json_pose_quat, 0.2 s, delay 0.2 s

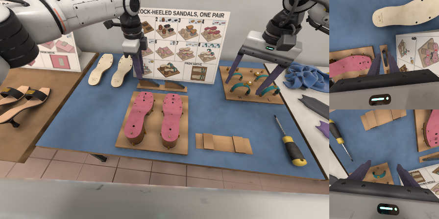R 501 -270 128, 0 0 -100, 50 87 0, 98. L 604 136 80, 0 1 -100, 100 -6 0, 26. Head 3 55. Camera 142 3 461, 57 3 -82, 5 -100 0
{"right": {"position": [0.501, -0.270, 0.128], "rotation": [0.000, 0.257, 0.966, -0.001], "gripper": 0.098}, "left": {"position": [0.604, 0.136, 0.080], "rotation": [0.003, -0.729, -0.684, -0.001], "gripper": 0.026}, "head": [0.048, 0.958]}

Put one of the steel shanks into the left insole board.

{"left": {"position": [0.605, 0.135, 0.071], "rotation": [0.001, -0.728, -0.685, -0.002]}}
